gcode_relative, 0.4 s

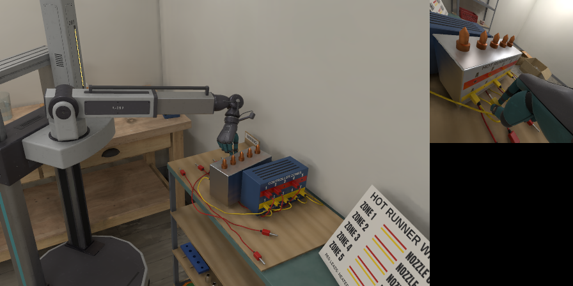R 646 320 945, 21 -2 -98, -10 -100 0, 0, tips 24 40 121, 16 59 122, 7 33 70, -8 28 64, -17 31 57. Base. Camera 1206 -1182 1884, -35 80 -48, 92 40 1

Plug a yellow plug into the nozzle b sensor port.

G91 G1 X8.1 Y-24.0 Z-14.5 A-0.1 B0.0 C-15.1 S0.5
M100 (thumb) -2.5 -0.1 1.0
M100 (index) 0.0 -0.7 -0.2
